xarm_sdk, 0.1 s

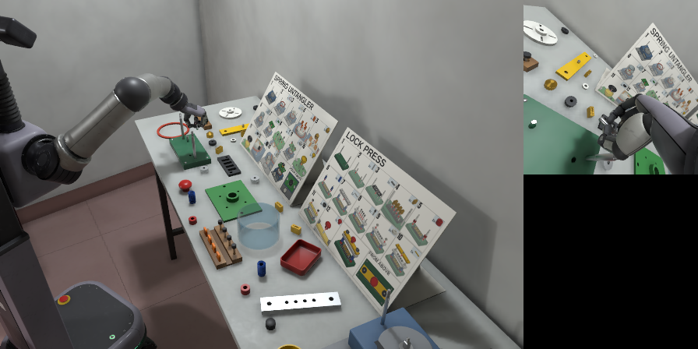R 566 -196 118, 5 6 -100, 73 -69 -1, 0, tips 15 30 90, 16 45 92, 6 38 54, -8 36 48. Base. Camera -434 -1221 887, 66 49 -57, 59 -81 -2
arm.set_servo_cartesian([566.1, -195.7, 118.1, -179.6, -4.3, 46.5])
arm.set_gripper_position(0)
arm.move_thumb(14.5, 29.8, 90.1)
arm.move_index(16.1, 45.2, 91.6)
arm.move_middle(5.6, 37.7, 53.7)
arm.move_ring(-8.3, 35.8, 48.1)
base.move(0.0, 0.0, 0.0)

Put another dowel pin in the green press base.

arm.set_servo_cartesian([544.0, -230.4, 154.3, -179.6, -4.8, 57.0])
arm.move_thumb(14.6, 32.9, 89.0)
arm.move_index(16.7, 41.3, 89.5)
arm.move_middle(5.6, 37.8, 53.6)
arm.move_ring(-8.3, 35.9, 48.1)
base.move(0.1, 0.1, 0.0)
